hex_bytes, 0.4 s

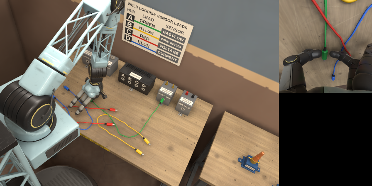R -141 1221 905, -16 99 2, -67 -9 -73, 22, tips 0 -24 158, 30 125 157, 0 22 160, -30 125 157. Base. Camera 1227, 10 77 63, 99 -13 0

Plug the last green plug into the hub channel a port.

800800800800800800FFF8008248048008008008007BA800800800800800800800
